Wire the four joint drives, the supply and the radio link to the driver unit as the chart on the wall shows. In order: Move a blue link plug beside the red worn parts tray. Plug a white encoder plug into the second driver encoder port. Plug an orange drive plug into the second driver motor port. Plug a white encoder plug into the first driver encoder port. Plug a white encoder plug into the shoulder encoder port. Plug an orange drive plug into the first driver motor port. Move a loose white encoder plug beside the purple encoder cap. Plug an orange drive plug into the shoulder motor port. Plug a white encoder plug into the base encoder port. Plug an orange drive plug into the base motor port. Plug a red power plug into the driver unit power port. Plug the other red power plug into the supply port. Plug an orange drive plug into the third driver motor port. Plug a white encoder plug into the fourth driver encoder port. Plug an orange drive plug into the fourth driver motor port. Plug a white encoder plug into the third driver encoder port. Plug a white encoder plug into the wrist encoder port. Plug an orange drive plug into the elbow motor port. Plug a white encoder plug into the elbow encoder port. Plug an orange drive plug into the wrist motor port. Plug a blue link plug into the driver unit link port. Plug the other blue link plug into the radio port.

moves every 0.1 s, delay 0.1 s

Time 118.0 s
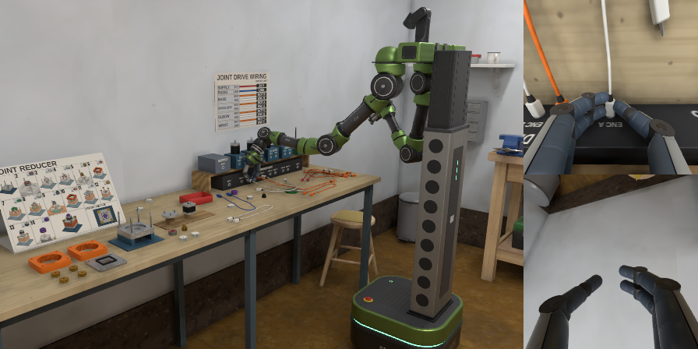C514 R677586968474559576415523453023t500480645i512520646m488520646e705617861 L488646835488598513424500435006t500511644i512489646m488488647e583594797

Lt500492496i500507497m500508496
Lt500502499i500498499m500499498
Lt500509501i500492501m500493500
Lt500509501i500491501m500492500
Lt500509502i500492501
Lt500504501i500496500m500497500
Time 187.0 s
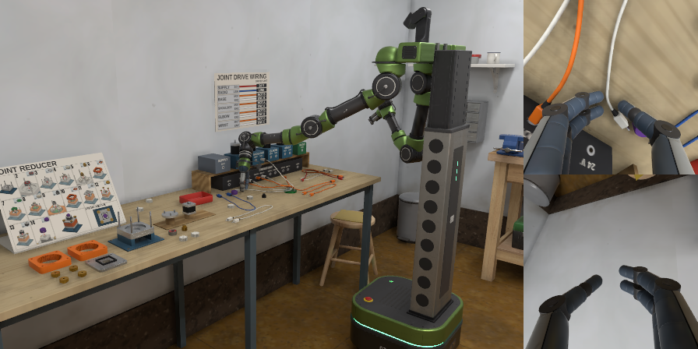C514 R677586968474559576415523453023t500480645i512520646m488520646e705617861 L480650807495600501488500401018t500518645i512482646m488484647e563572794

Lt500496500i500504500m500505500
Lt500496501m500505500
Lt500496501i500504501m500505500
Lt500495500i500504501m500505500
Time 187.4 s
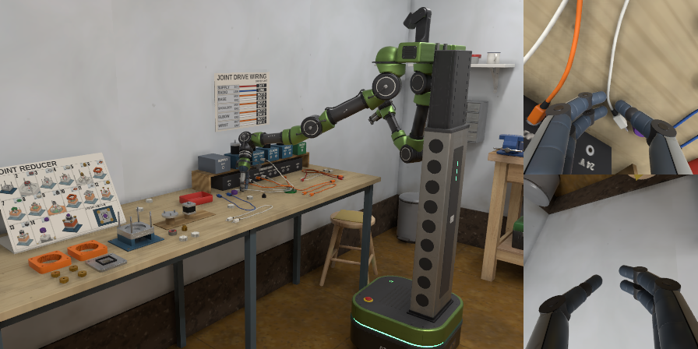C514 R677586968474559576415523453023t500480645i512520646m488520646e705617861 L480650806495600500488500401009t500514646i512486646m488489647e563572794

Lt500494500i500504501m500505500
Lt500494500i500505500m500506500
Lt500494500i500505500m500506500
Lt500494500i500506500m500506500
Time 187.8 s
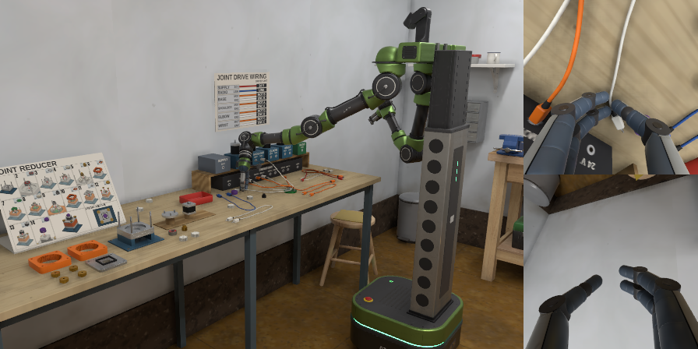C514 R677587968474559576415523453023t500480645i512520646m488520646e705617861 L480650807495600500488500401000t500509646i512489647m488494647e563572794

Lt500493499i500506499m500501499
Lt500497498i500507499
Lt500498498i500508499
hold
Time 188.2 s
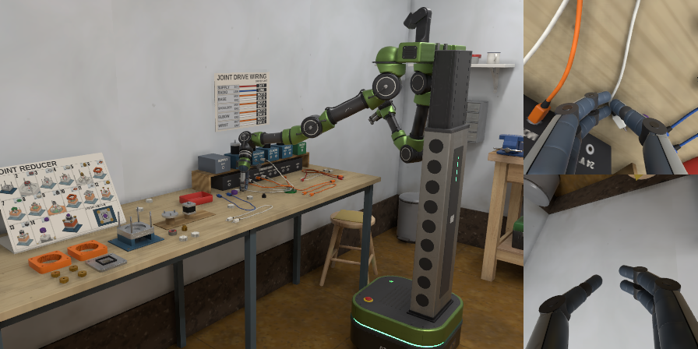C514 R677586968474559576415523453023t500480645i512520646m488520646e705617861 L480650806495600500488500401000t500508647i512492648m488494648e563572794

Lt500497499i500503499m500503499
Lt500493497i500504498m500505498
Lt500491496i500505497m500506497
hold
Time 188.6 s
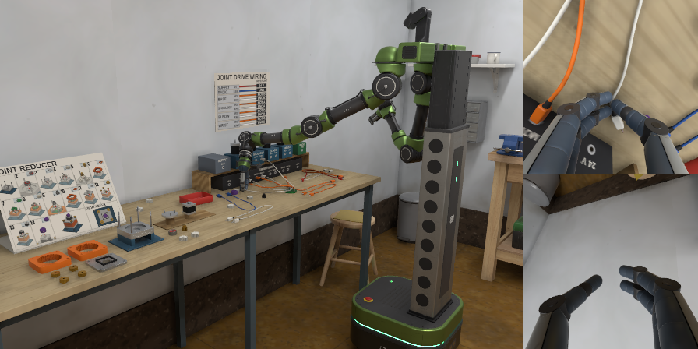C514 R677586968474559576415523453023t500480645i512520646m488520646e705617861 L480650807495600500488500401000t500509646i512494647m488495647e563572794

Lm500505498
hold
hold
L504500498500502500500
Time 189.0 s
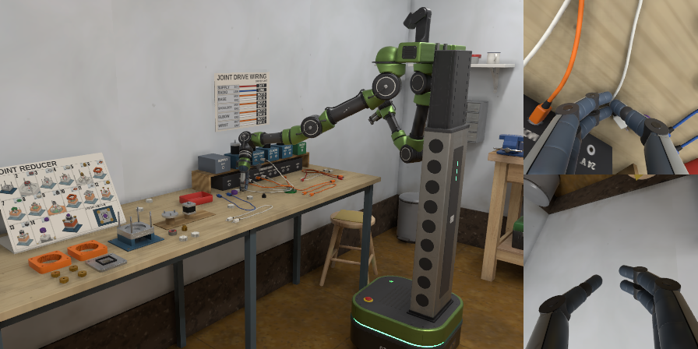C514 R677586968474559576415523453023t500480645i512520646m488520646e705617861 L480650807495600500488500401000t500508646i512493647m488495647e563572794

L507499498500503500500
L511498499500505500500
L515497500500506500500
L518497500500507500500
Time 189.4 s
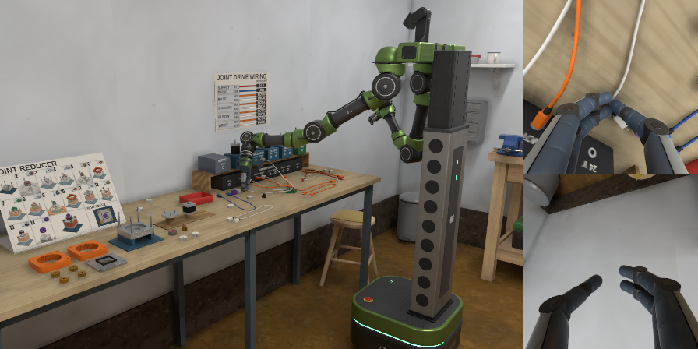C514 R677586968474559576415523453023t500480645i512520646m488520646e705617861 L482650807495600501484500401000t500508646i512493647m488496647e566578793

L519498500500506500500
L517500500
L515501500
L511501500
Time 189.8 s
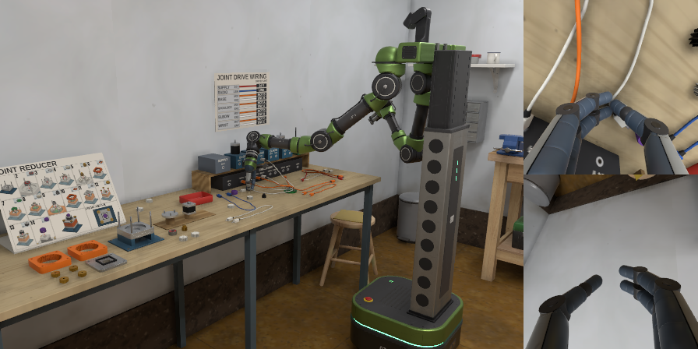C514 R677586968474559576415523453023t500480645i512520646m488520646e705617861 L488650807495600501478500403000t500508646i512494647m488496647e574588791

L507501500
L504501499
hold
hold
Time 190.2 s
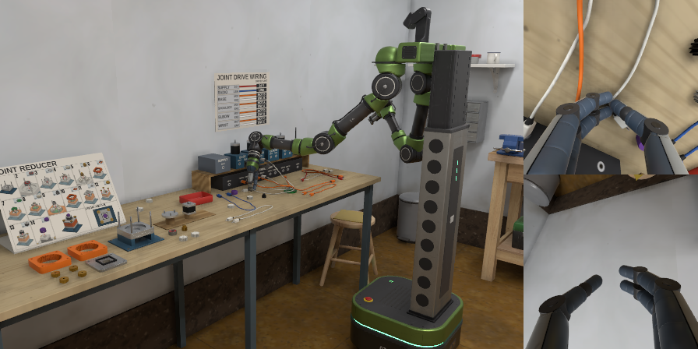C514 R677586968474559576415523453023t500480645i512520646m488520646e705617861 L490650807495600501477500403000t500508646i512494647m488496647e577591791

hold
Li500505498
Lt500498498i500501499m500500499
Lt500507500i500492500m500491500
Lt500513500i500487500m500485500
Lt500513500i500486500m500484500
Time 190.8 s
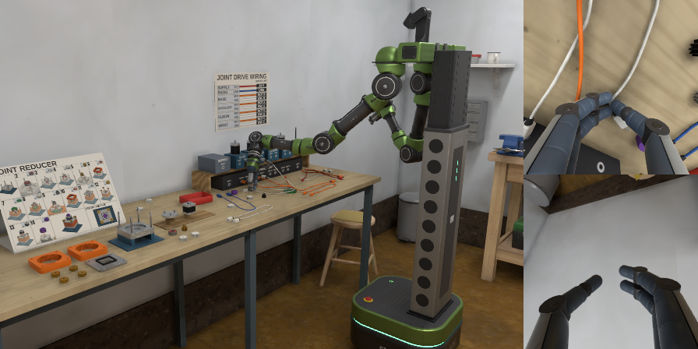C514 R677586968474559576415523453023t500480645i512520646m488520646e705617861 L490650807495600501478500403000t500509645i512493646m488494646e577591790

L501499500t500512500i500487500m500490500
Lt500508500i500491500m500496500
Lt500506500i500493500
Lt500501500i500497500
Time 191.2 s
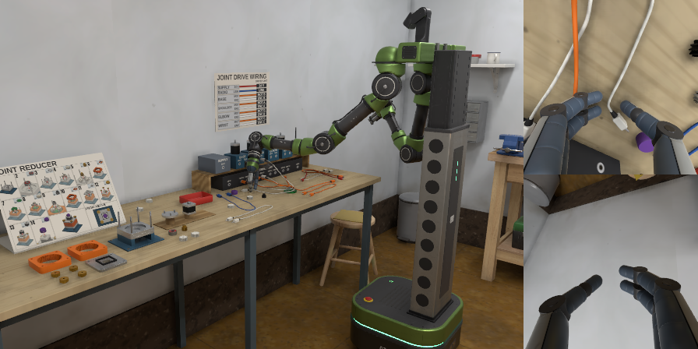C514 R677586968474559576415523453023t500480645i512520646m488520646e705617861 L490650807495600501477500403026t500523645i512479646m488480646e577591791

Lt500495499i500503500m500502500
Lt500490498i500507499m500505499
Lt500490498i500508499
Lm500504498
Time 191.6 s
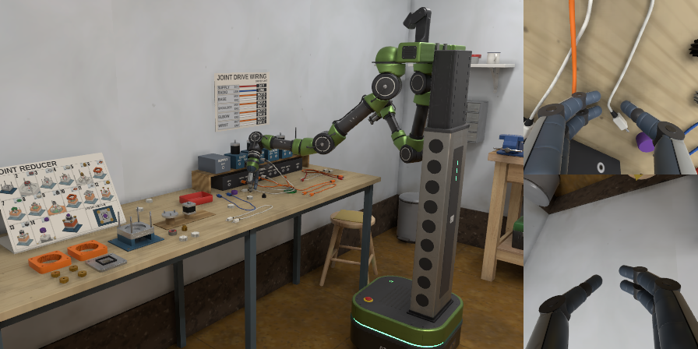C514 R677586968474559576415523453023t500480645i512520646m488520646e705617861 L490650807495600501477500403023t500520645i512479646m488482646e577591790

Lt500504502i500498501m500497501
Lt500506502
L501495499
L501491499
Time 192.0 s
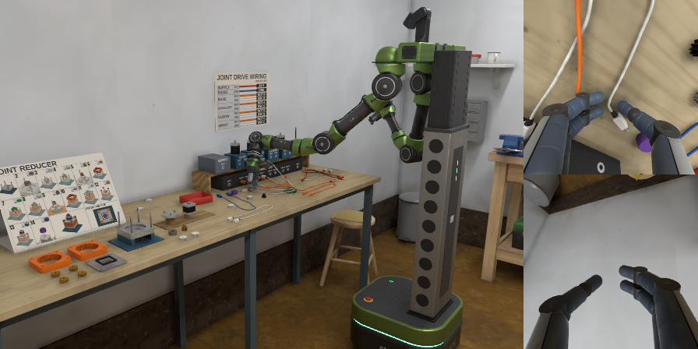C514 R677586968474559576415523453023t500480645i512520646m488520646e705617861 L490650807495600501477500403020t500519645i512482646m488482646e577591791

L501485500m500499500
L501482500
L501482500
L501486499
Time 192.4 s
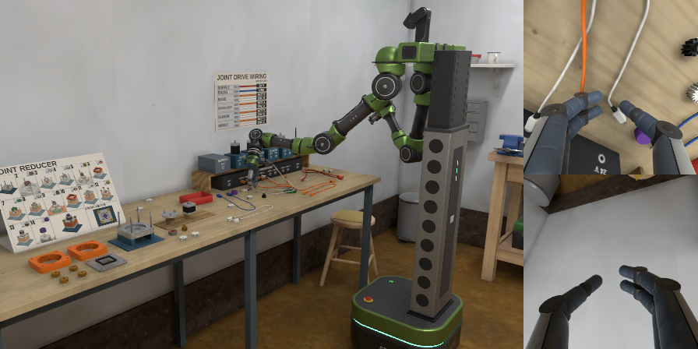C514 R677586968474559576415523453023t500480645i512520646m488520646e705617861 L490646807495600501478500403023t500521645i512480646m488481647e577591790

L501491499
hold
hold
hold
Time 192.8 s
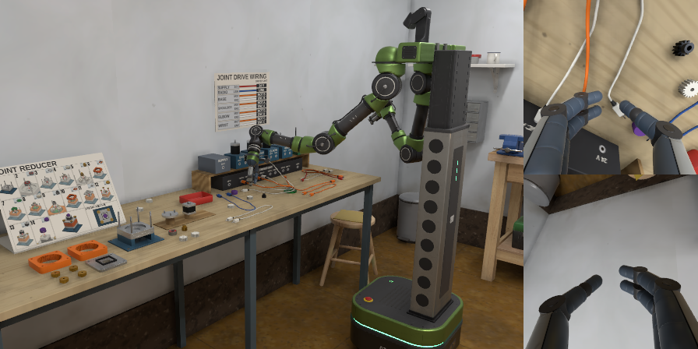C514 R677586968474559576415523453023t500480645i512520646m488520646e705617861 L490643807495600501478500403023t500521645i512480646m488480647e577591790

L502488501
L504477504500501500500
L509466512500507500500
L516463520500514500500
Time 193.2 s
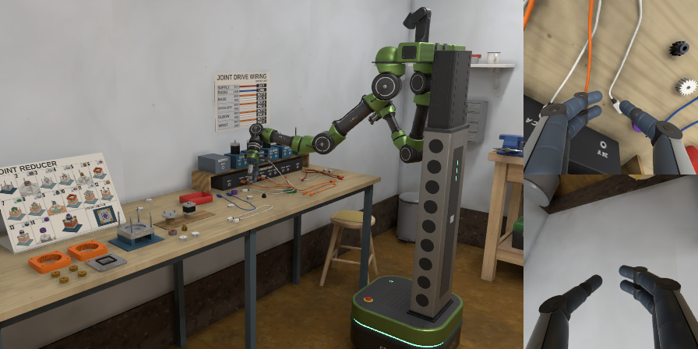C514 R677586968474559576415523453023t500480645i512520646m488520646e705617861 L491639807495600501477500403023t500521645i512480646m488480647e577591791

L522463527500519500500
L525465532500520500500
L528470535500521500500
L529475538500521500500
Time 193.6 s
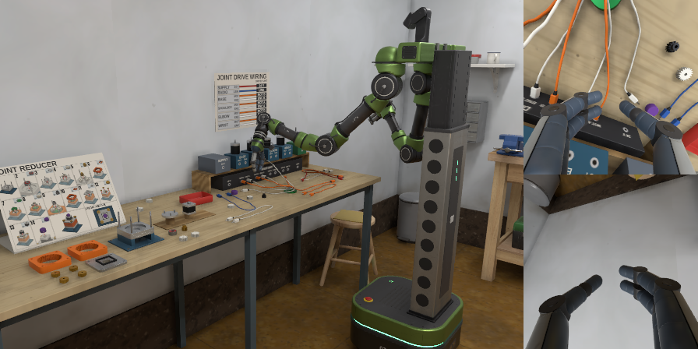C514 R677586968474559576415523453023t500480645i512520646m488520646e705617861 L497626816495600502458500409023t500521645i512480646m488480647e582594794

L530481539500521500500
L531485541500521500500
L532489542500521500500
L533493542500521500500
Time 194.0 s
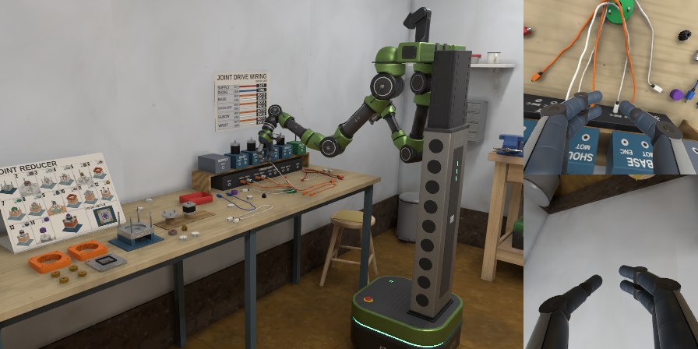C514 R677586968474559576415523453023t500480645i512520646m488520646e705617861 L508618830496600503436499424023t500521645i512480646m488480647e588596798

L532496542500521500500
L532500543500521499500
L532504542501521499500
L532508542501521500500
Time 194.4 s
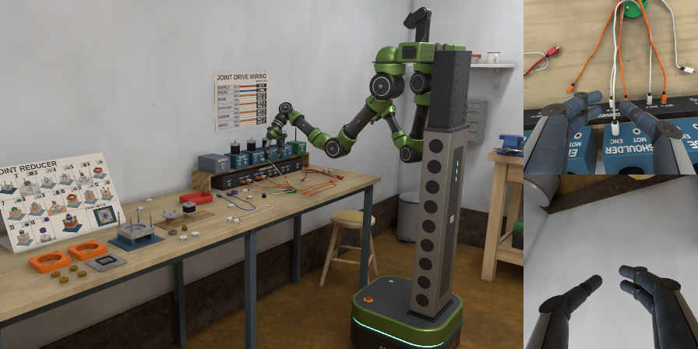C514 R677586968474559576415523453023t500480645i512520646m488520646e705617861 L520617846497600503418499443023t500521645i512480646m488480647e595599803

L531514540501521500500
L530520538500521500500
L527528534500521500500
L523532530501520500500
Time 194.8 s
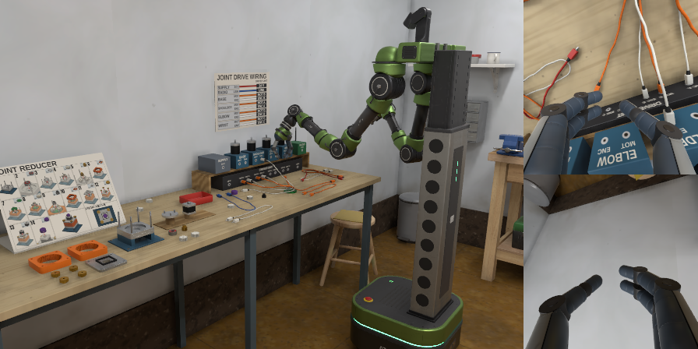C514 R677587968474559576415523453023t500480645i512520646m488520646e705617861 L530620860498600504407500464023t500521645i512480646m488480647e602601806

L518532523501515500500
L513527516501509500500
L508517508
hold
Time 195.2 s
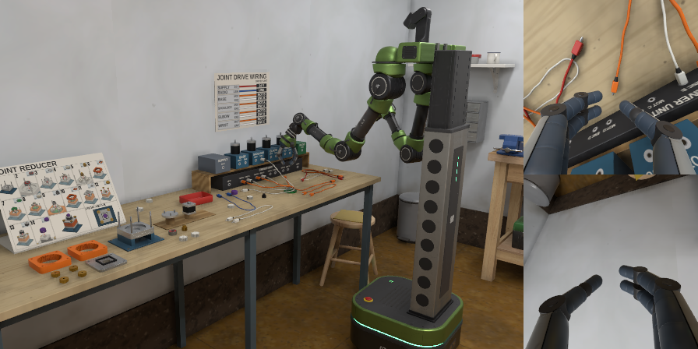C514 R677587968474559576415523453023t500480645i512520646m488520646e705617861 L538633871499600505401499487023t500521645i512480646m488480647e607603806

L501501500
hold
L500499499
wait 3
L499500498
hold
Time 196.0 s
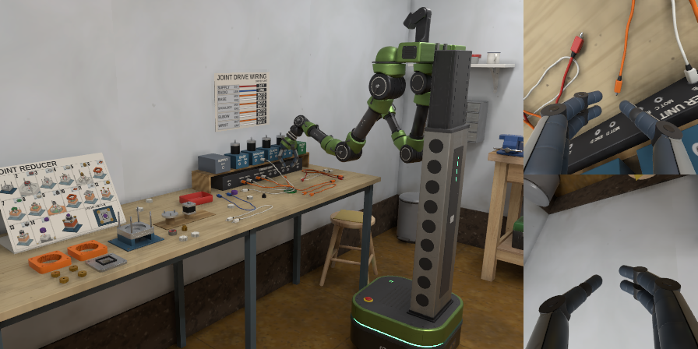C514 R677587968474559576415523453023t500480645i512520646m488520646e705617861 L539635872499600505401500488023t500521645i512480646m488480647e608604805

hold
hold
L498505496500501500500
L495513493500503500500
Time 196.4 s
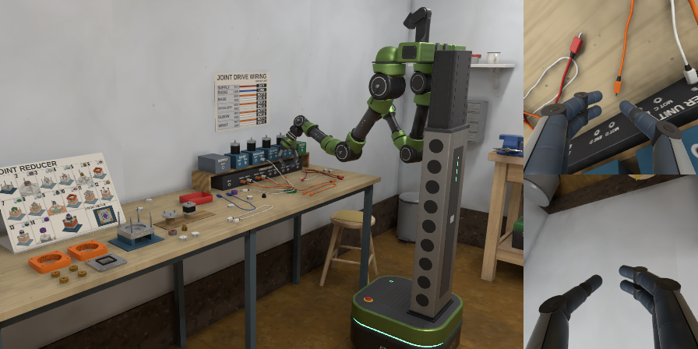C514 R677587968474559576415523453023t500480645i512520646m488520646e705617861 L539635872499600505401499488023t500521645i512480646m488480647e608604805

L492523490500504499500
L492528490501505499500
L494528493
L497524495
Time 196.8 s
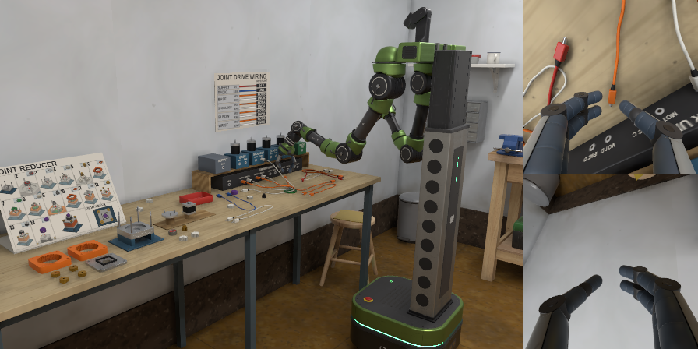C514 R677587968474559576415523453023t500480645i512520646m488520646e705617861 L536644869500600505400501493023t500521645i512480646m488480647e608605803

L499517498500501501500
L500512499
L500507499
L500505499
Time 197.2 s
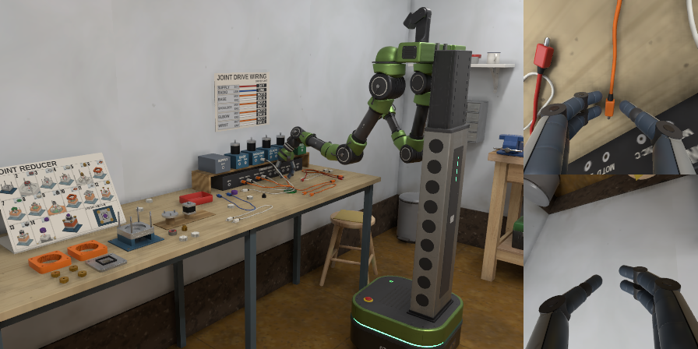C514 R677587968474559576415523453023t500480645i512520646m488520646e705617861 L535650868500600505400500494023t500521645i512480646m488480647e608606801

hold
hold
hold
Lt500496500i500503501m500504500
Li500504500m500505500
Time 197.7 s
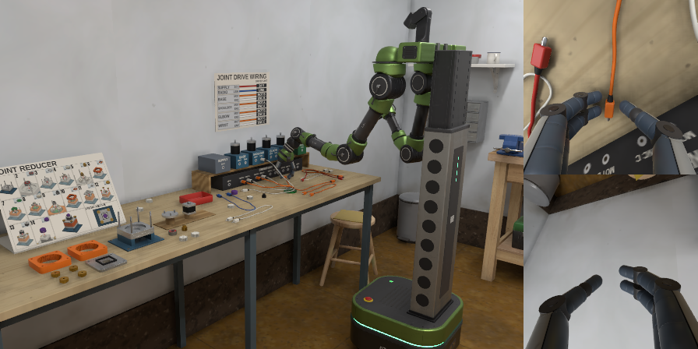C514 R678587968474559576415523453023t500480645i512520646m488520646e705617861 L535650868500600505400500494023t500521645i512480646m488480647e608606801

Lt500495500
Lt500495500i500505500m500505500
Lt500495500m500505500
Lt500495500i500504500m500505500
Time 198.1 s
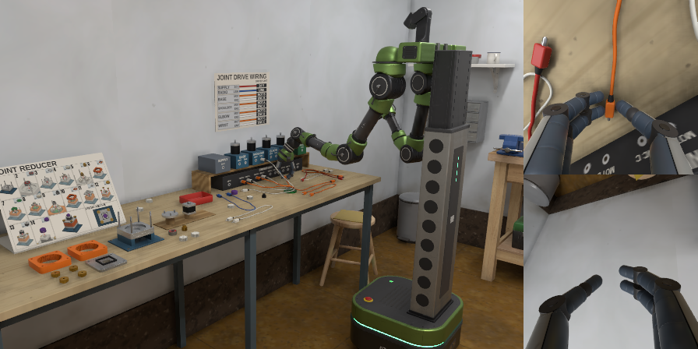C514 R678587968474559576415523453023t500480645i512520646m488520646e705617861 L535650868500600505400500494014t500515645i512483646m488486647e608606801

Lt500499500i500504500m500502500
Lt500501500i500504501m500500499
Li500504501
Li500504500
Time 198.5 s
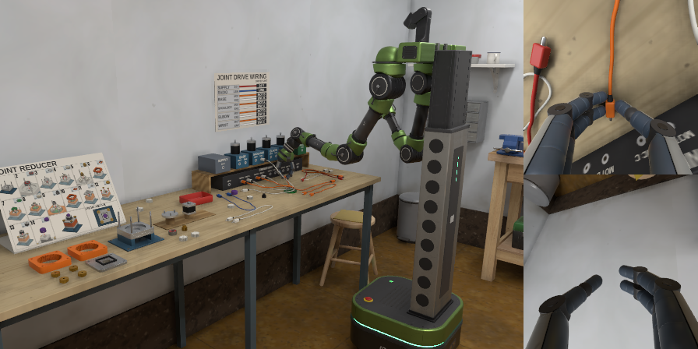C514 R677587968474559576415523453023t500480645i512520646m488520646e705617861 L535650868500600505400500494010t500514646i512487646m488487647e608606801

Li500505500
Li500505500
Li500505500
Lt500498499i500501499
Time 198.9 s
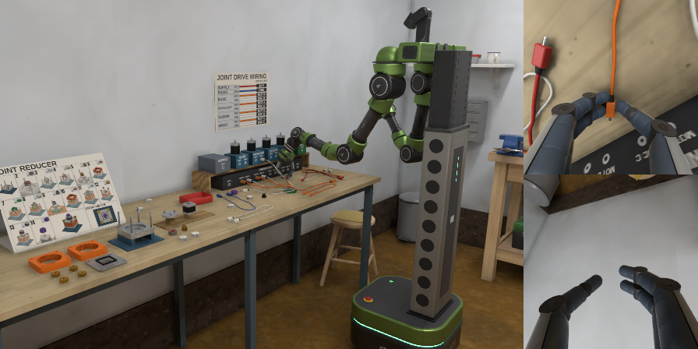C514 R678587968474559576415523453023t500480645i512520646m488520646e705617861 L535650868500600505400500494010t500515646i512490647m488487646e608606801

Lt500494498i500503499m500503499
Lt500491496i500505497m500506498
Lt500492497
hold
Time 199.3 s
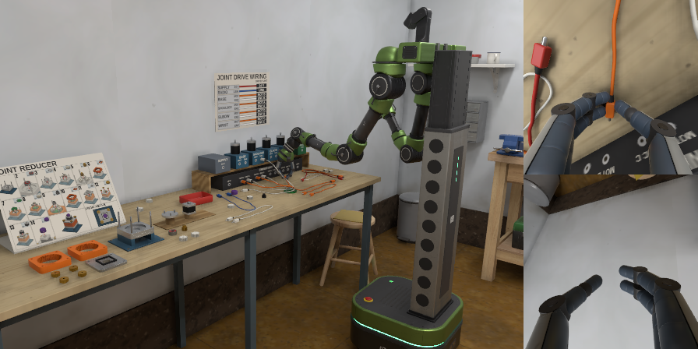C514 R677587968474559576415523453023t500480645i512520646m488520646e705617861 L535650868500600505400500494008t500513645i512490646m488487646e608606801

hold
L501491499t500490496i500509497m500508497
L501480498t500487494i500511496m500510496
L500463498500498500500
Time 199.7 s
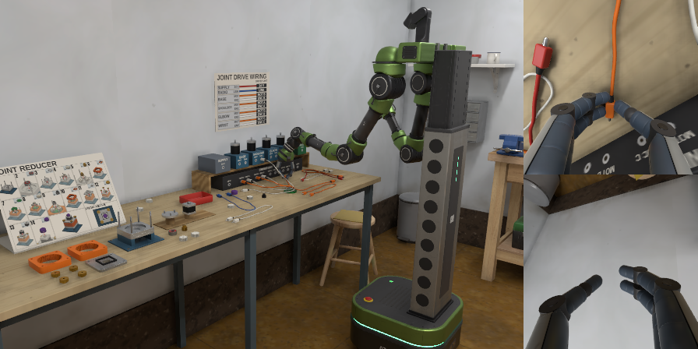C514 R677587968474559576415523453023t500480645i512520646m488520646e705617861 L535649868500600505400500494007t500512644i512490646m488487646e608606801

L501452497500496500500
L502444493501493501500
L503442487501490502500
L504443479502488503500
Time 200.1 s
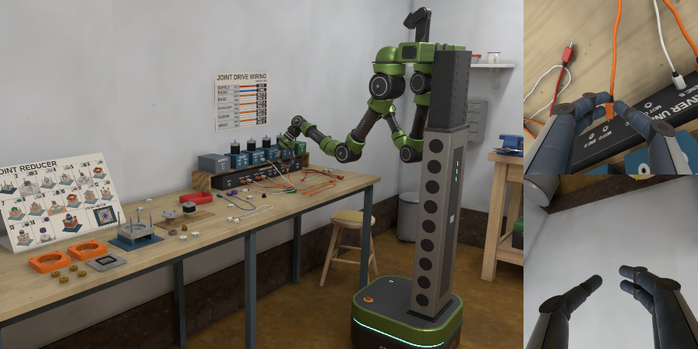C514 R677587968474559576415523453023t500480645i512520646m488520646e705617861 L535632867499600506401499488006t500512644i512490646m488487646e607605803

L504445472503486503500
L505450464504485503500
L504456457505484502500
L498464451505483503500
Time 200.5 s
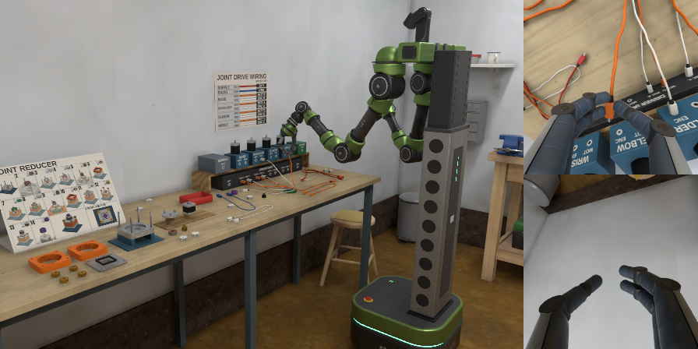C514 R677587968474559576415523453023t500480645i512520646m488520646e705617861 L537613857493599510404496471006t500512644i512490646m488487646e606604802

L489473449505482503500
L475487454502480501500
L463501462499480497500
L454514473496481493500
